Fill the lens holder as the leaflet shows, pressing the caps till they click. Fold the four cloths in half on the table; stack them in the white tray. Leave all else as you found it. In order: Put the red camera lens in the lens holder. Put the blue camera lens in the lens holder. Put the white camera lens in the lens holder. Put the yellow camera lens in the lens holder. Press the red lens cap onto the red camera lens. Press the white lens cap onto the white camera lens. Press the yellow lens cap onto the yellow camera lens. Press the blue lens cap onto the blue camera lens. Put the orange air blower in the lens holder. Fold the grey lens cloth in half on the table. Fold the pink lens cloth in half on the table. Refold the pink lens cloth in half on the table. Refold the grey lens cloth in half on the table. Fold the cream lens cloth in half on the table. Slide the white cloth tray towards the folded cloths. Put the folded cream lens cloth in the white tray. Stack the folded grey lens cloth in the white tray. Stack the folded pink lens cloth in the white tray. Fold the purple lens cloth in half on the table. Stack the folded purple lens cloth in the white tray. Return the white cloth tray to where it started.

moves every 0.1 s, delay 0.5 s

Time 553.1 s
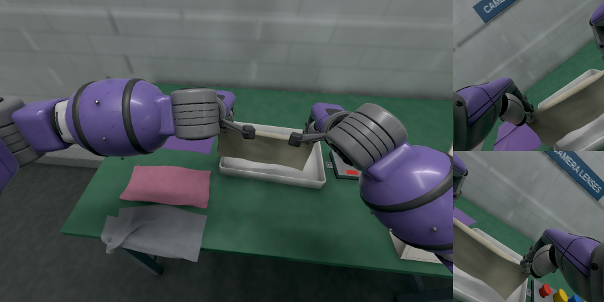C550 R549589335506596526520473594000t516539625i524547625m506548626r490543556e591580251 L498589345506596526481527406000t513461625i523454624m507451626r490456556e415552302 E512550

hold
hold
hold
hold
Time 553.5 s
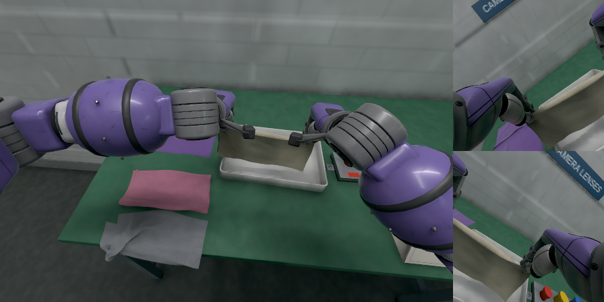C550 R549589335506596527520473594000t516539625i524547625m506548626r490543556e591580251 L498589346506596527481527406000t513461625i523454624m507451626r490456556e415552302 E512550

hold
hold
hold
hold
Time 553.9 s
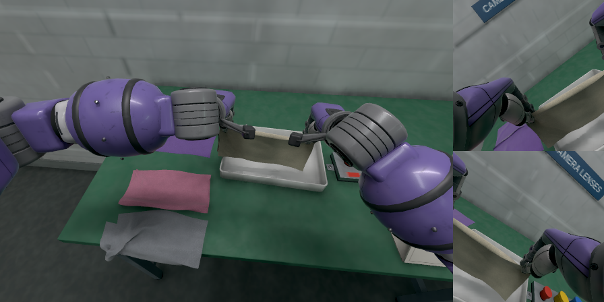C550 R549589335506596527520473594000t516539625i524547625m506548626r490543556e591580251 L498589346506596527481527406000t513461625i523454624m507451626r490456556e415552302 E512550

hold
hold
hold
hold
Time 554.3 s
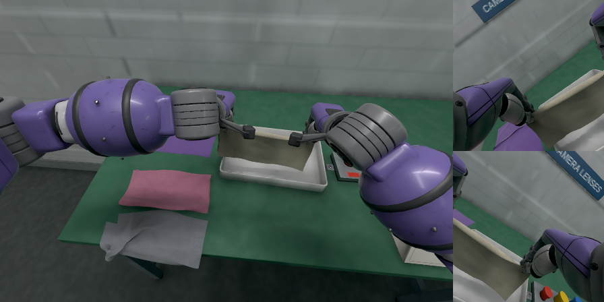C550 R549589335506596527520473594000t516539625i524547625m506548626r490543556e591580251 L498589346506596527481527406000t513461625i523454624m507451626r490456556e415552302 E512550

R506500516 L506499514
R513500532501499500500 L512499529501499500500
R516500539 L515499537
R516500537501499500500 L514499537e518496509
R515498537 L513499536501500500500e519495509
R515497537502499500500 L513500535502499499500e521497509
R516499537 L514501536
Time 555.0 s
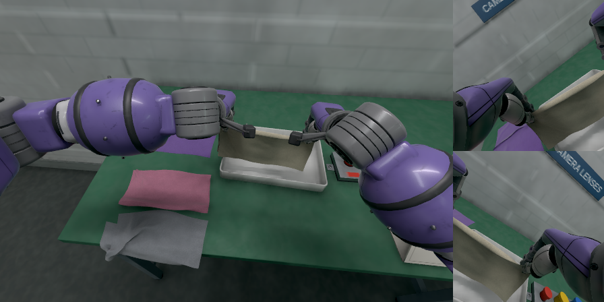C550 R551589340506596527520473594000t516539625i524547625m506548626r490543556e591579254 L500588350506596527481527406000t513461625i523454624m507451626r490456556e418552304 E512550

R516500536502499499500 L515500535
R516499537 L515499536502499500500
R516499537501499500500 L514500536
R516500537501499500500 L514500537
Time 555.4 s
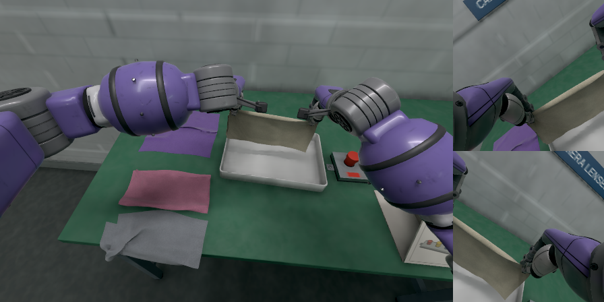C550 R557589356505596528519472594000t516539625i524547625m506548626r490543556e588575261 L506588365505596527482528406000t513461625i523454624m507451626r490456556e427551308 E512550

R515501535502499500500e490483519 L513501535502500500500e530493505
R509507520 L508506520
R503512506 L503511506
R500516498 L499516499
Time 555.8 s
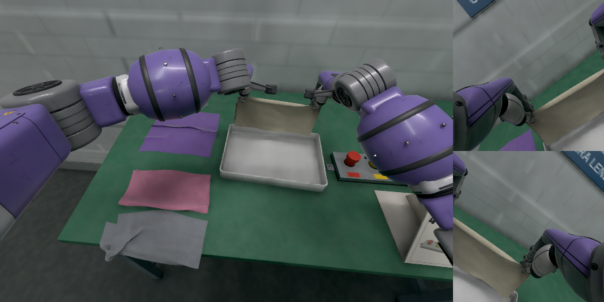C550 R564588371505596529517471594000t516539625i524547625m506548626r490543556e584570269 L513588380505596529483529406000t513461625i523454624m507451626r490456556e439550310 E512550

R499515498 L499515499
R500516498 L499516498
R500516498 L499516497
R499514492499500500500 L498515492499499500500
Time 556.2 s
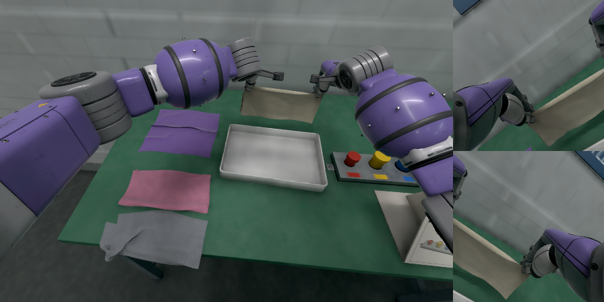C550 R568590383505595530516470594000t516539625i524547625m506548626r490543556e581566273 L517590391505595530483530406000t513461625i523454624m507451626r490456556e448550311 E512550

R498514486498500500500 L497515487498500500500
R497513483498500500500 L497513484498500500500
R497513483498500500500 L497514482498500500500
R498514483498500500500 L497514482497500501500
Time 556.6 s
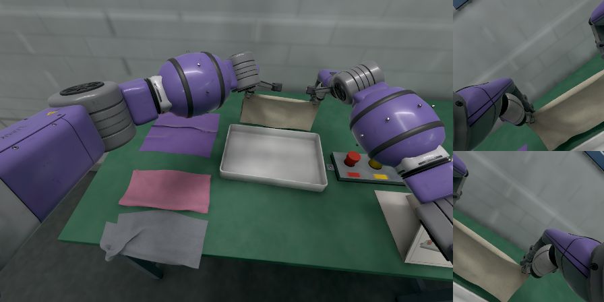C550 R568597382505595531516469594000t516539625i524547625m506548626r490543556e581569272 L517597391505595531483531406000t513461625i523454624m507451626r490456556e448553310 E512550

R498514484497500500500 L497512484497500501500e492503498
R498511484496500501500 L497510484497500501500e493501498
R498509484496500501500 L497508484496500501500e493502498
R497507484496500501500 L497507484496500500500e493503498
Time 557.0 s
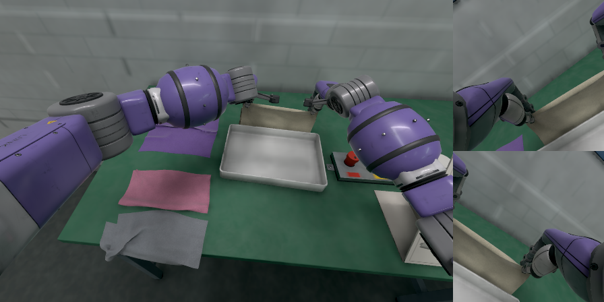C550 R567603376505596528516471594000t516539625i524547625m506548626r490543556e583574267 L516603385505596528484529406000t513461625i523454624m507451626r490456556e444557309 E512550

R497507483496500501500 L496509484496500501500
R498504484496500500500 L497507485496500501500
R497507483495500500500 L497507484495500501500
R497508484496500501500 L497506483495500501500
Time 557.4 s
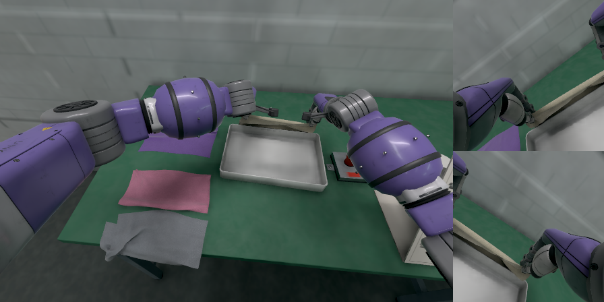C550 R566608369504597524517476596000t516539625i524547625m506548626r490543556e584577262 L515608377504597524484525404000t513461625i523454624m507451626r490456556e441559308 E512550

R498508484496500501500 L497507483496500501500
R499507486495500501500 L498507486496500501500
R498507488495500501500e505498497 L498507489495500500500
R498508490495500501500 L498506490495500500500
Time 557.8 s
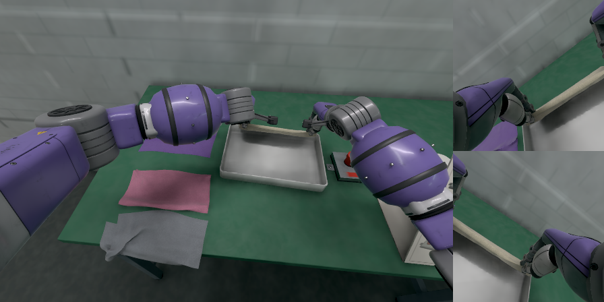C550 R564611361503598518517481597000t516539625i524547625m506548626r490543556e586578259 L514611370503598518483519403000t513461625i523454624m507451626r490456556e438560307 E512550

R499508490495500501500 L498507489495500501500
R499507489495499501500 L498507489495500501500
R499506489495500500500t506545472 L498507490495500501500
R498506490495500500500 L498506489495500501500
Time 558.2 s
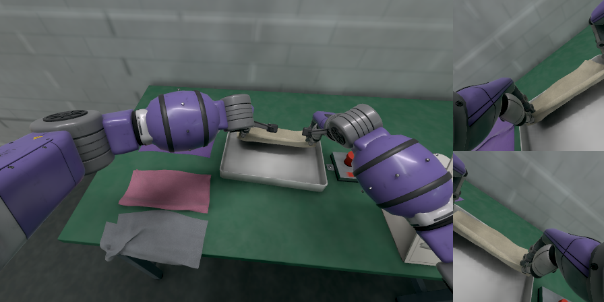C550 R563615354502599511517489598000t516539625i524547625m506548626r490543556e588579256 L512615363502599511483511402000t513461625i523454624m507451626r490456556e437561306 E512550

R498507490496500501500 L498506489496500501500e498498500
R499507491496500501500 L498506491496501501500
R500506491496500501500 L499507492496501501500
R500507492496500501500 L499508493496500501500
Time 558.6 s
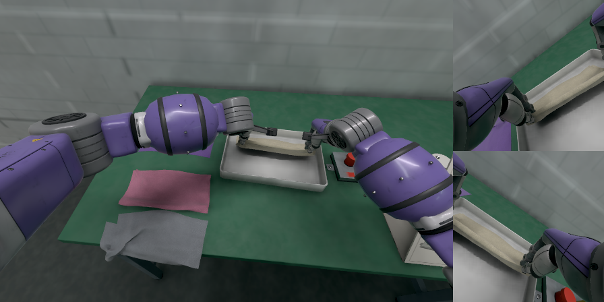C550 R563618349501600504517496598000t516539625i524547625m506548626r490543556e589579255 L512618358501600504483504401000t513461625i523454624m507451626r490456556e436562305 E512550

R500507493496500500500 L499507493497500500500
R499507493496500500500 L499507493496500500500
R499507492497500501500 L498508492496500501500
R499507492497500501500 L499507492497500501500
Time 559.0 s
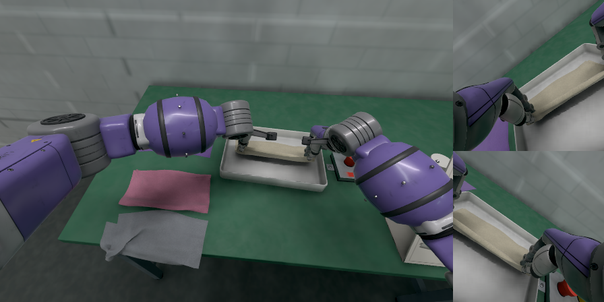C550 R562620346500600499517501599000t516539625i524547625m506548626r490543556e589580254 L511620354500600499483499402000t513461625i523454624m507451626r490456556e435563305 E512550

R499507493497500500500 L499507493497500501500
L499504496
R499502499499500500500 L499502499499500500500
R500500500
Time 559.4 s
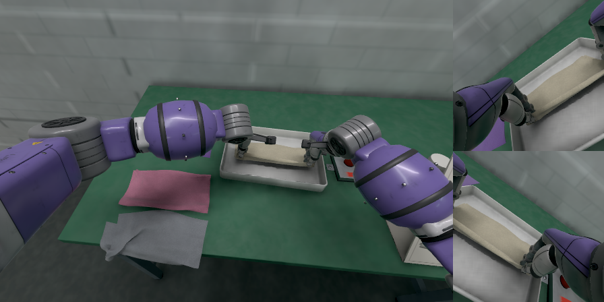C550 R561623342499600494517507598000t516539625i524547625m506548626r490543556e590581252 L510623351499600493483493402000t513461625i523454624m507451626r490456556e436564304 E512550

hold
hold
hold
R500501500t505541476i492482490m497480486r500500501 L500500499t508457475i494517491m497520487r500501501
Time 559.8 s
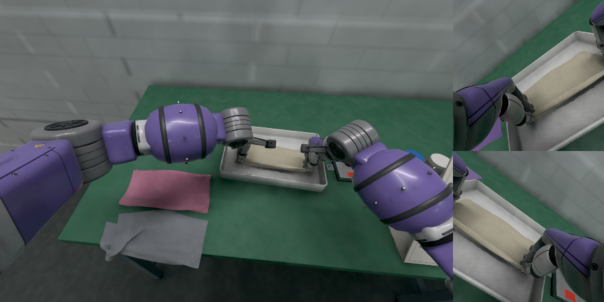C550 R561626340498600490517510598000t516539625i524547625m506548626r490543556e589581252 L510626348498599490483490402000t513461625i524454624m507451626r490456556e436565304 E512550

R500502499t502522489i498497498m499494493r500499504 L499501499t505476489i499501499m499506494r500502504
R500502498t500498498i500513501m500511498r500500507 L499502499t502501497i500487501m500489498r500504507
R500501498t499488500i500516501m500516499r500498509 L500501498t502511499i501483501m500484499r500501506
Rt499485501i500518500m500516500 L500500498t502514500i501480501m499485500r500501506
R499500498t499488501i499510499m500510501 Li500489500r500500504
R499499497t500496501i499503500m500503501 L499499497t500504501i499497500m500497501
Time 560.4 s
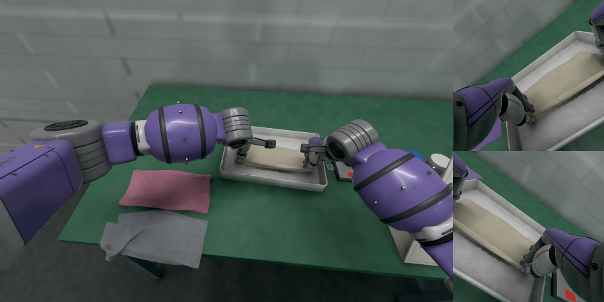C550 R561626340498599490517510598000t516540624i525548625m506549626r490542557e589581252 L510626348498599490483490402000t513461625i523453625m507450626r490458557e435565304 E512550

R499498495499500500500m500499500 L499497495499500500500m500501500
R499497494t500501500i500498500 L499497494i500502500
R499497494m500499500 L500497494499500500500
R499497494499500501500 L499498494
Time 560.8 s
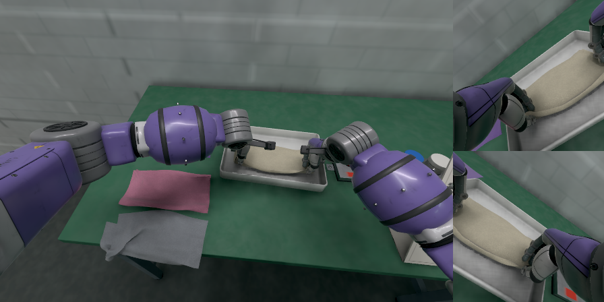C550 R561626339498599490517510598021t515529624i525565626m506565625r490540566e590581251 L510626348498599490483490402021t515470624i524434626m506435625r490460564e435565304 E512550

R499497494 L499496495
R499493496 L499492496
R499488498 L499488498
R500485499 L500486498
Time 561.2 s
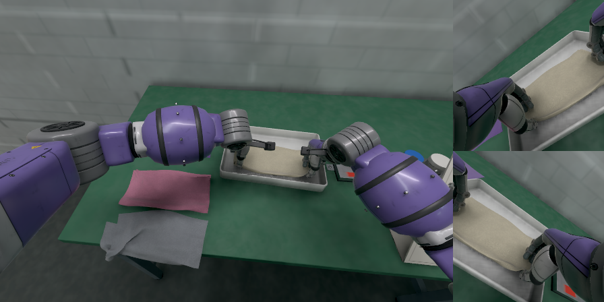C550 R561625337498599489517511598023t515528625i524566625m506566625r490540566e590581250 L509625346498599489483489402023t515472625i524434626m506434625r490460566e434565303 E512550

R500485498 L500485498
R500485498 L500485498499500500500e498491505
R500487498 L499487499
R500492500 L500491500
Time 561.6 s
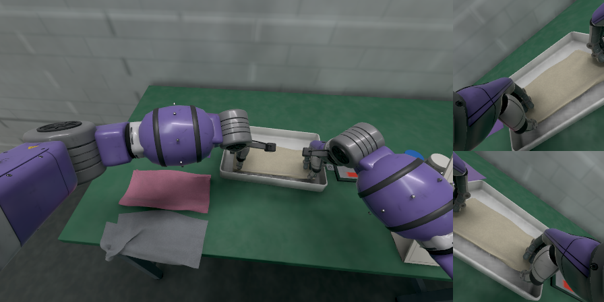C550 R560623335497599489517512598022t515528624i524565625m506566625r490540566e592581249 L509622343498599489483488402022t515472625i524434626m506434625r490460566e433564304 E512550

L500496500
hold
R500500500
hold
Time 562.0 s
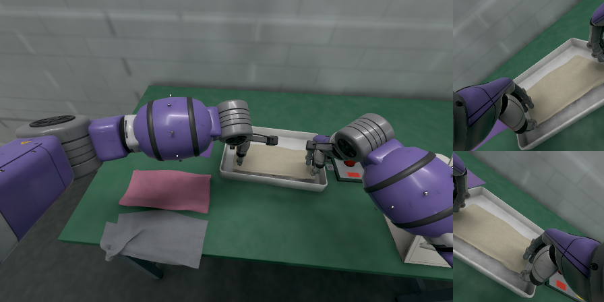C550 R560616334497599489517512598022t515528624i524565625m506566625r490540566e593579250 L509616343498599488483488402022t515472625i524434626m506434625r490460566e432561305 E512550

B498502501
B494507503
R499499499 B490513505
B485519507
B482524508
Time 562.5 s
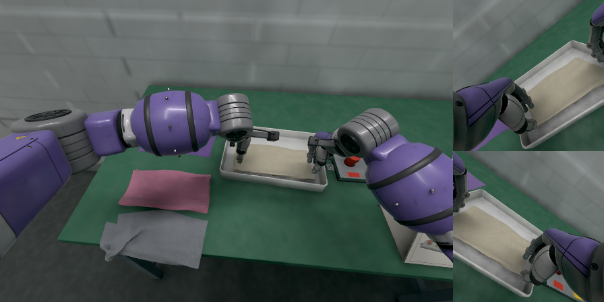C550 R560615334497599488517512598022t515528624i524565625m506566625r490540566e593579250 L509614342498599488483488402022t515472625i524434626m506434625r490460566e432560305 E512550

B479528510
B477530511
B474533512
B472535513
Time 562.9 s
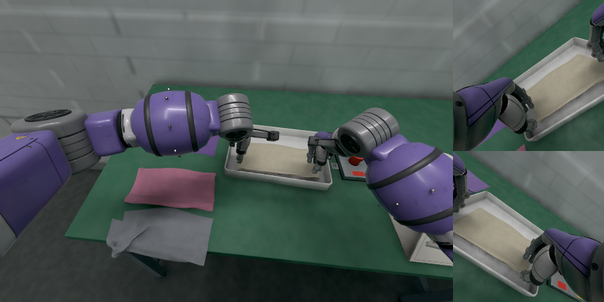C550 R560615334497599488517512598022t515528624i524565625m506566625r490540566e593579250 L509615342498599488483487402022t515472625i524434626m506434625r490460566e431560305 E512550

B472535513
B472537513
B473535513
B473535513
